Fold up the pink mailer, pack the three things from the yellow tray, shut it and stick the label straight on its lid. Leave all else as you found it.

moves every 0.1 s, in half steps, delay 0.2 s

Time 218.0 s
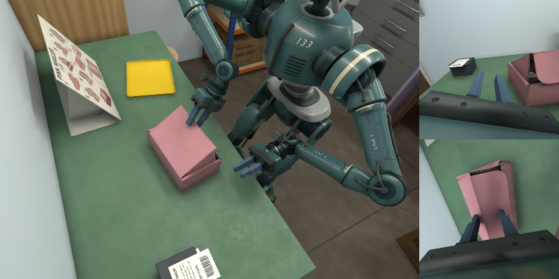C552 R497672402456585470571553546043e488586472 L534674358415508448454538580026e631647333

L473492492501516478500
L473492492501518478500
L473494492499518475500
L471494492500518473496
L469496491502518474500
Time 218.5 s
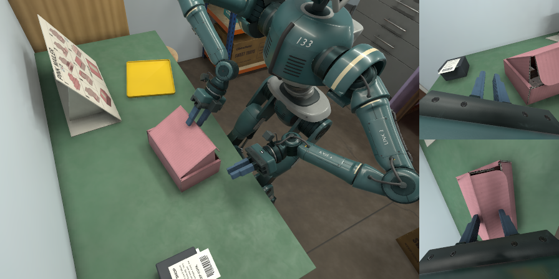C552 R497672402456585470571553546043e488586472 L528672356412525461475545585018e632636330

L469498493502520474500
L466498495500520473500
L464500494500520471496
L464502494501520469500
L466504495500520471500
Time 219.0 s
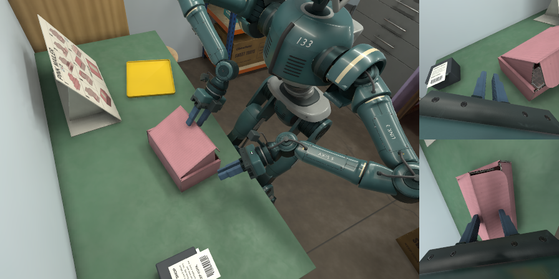C552 R497672402456585470571553546043e488586472 L518671354416549478505549587010e628627327

L464506496500522471500
L462508498502522470500
L456506503501520469500
L452506506500520471503e422462501
L449508509500520471503
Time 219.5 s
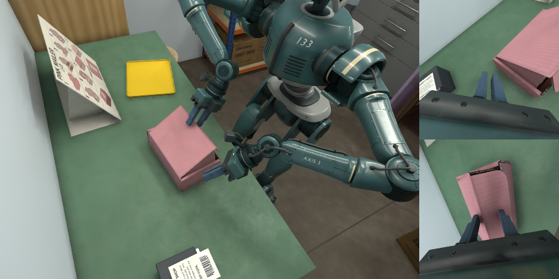C552 R497672402456585471571553546043e488586472 L510672353428569492532544584010e617620325

L444508512500520471494
L445508519500520471500
L446508521500520471495
L447506525500520471500
L450508530500520473500
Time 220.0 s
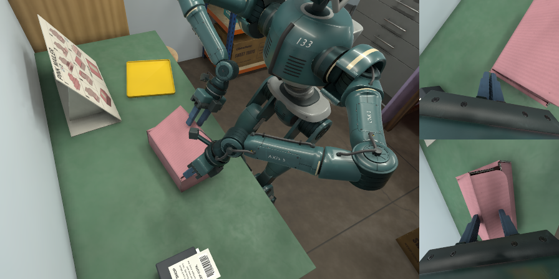C552 R497672402456585471571553546043e488586472 L496674356449586504558531575004e594613329

L452508534501518476500
L453510539500516480500
L451516549500514482500
L447524556500510484500
L452530553499508487500e427514574
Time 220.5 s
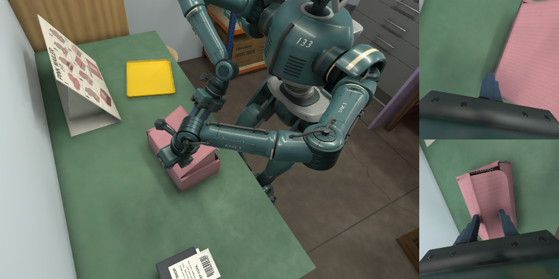C552 R497672402456585471571553546043e488586472 L482676364472595512576515563000e570613341

L463534547498508489500
L478544534499506494500
L488552526
L495534513
L499510504
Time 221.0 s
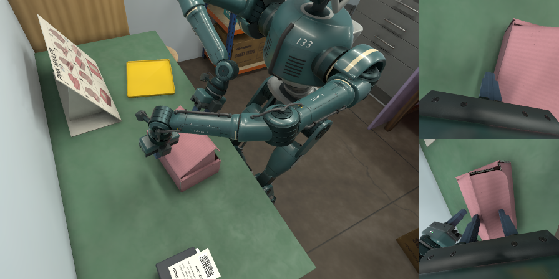C552 R497672402456585470571553546043e488586472 L472686378486598513583505556000e552621360

hold
hold
L502500500
L505500503
R498500500 L509500504
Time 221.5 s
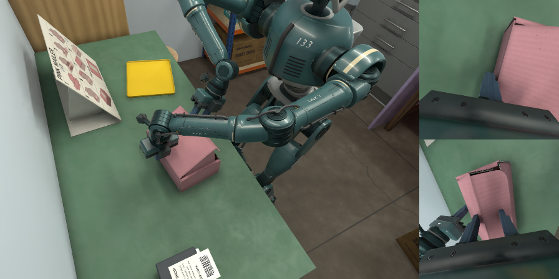C552 R497672402456585470571553546043e488586472 L471689379485598513583505556000e552622360

L509500506
R498498500 L509500506
L510500508
R498498498 L510500508
R498498498 L510500508
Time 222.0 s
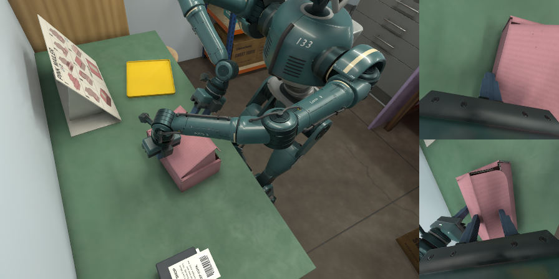C552 R497672402456585471571552546043e488586472 L473689380484598513583506556000e554621358

hold
hold
hold
L507502508
L508502508
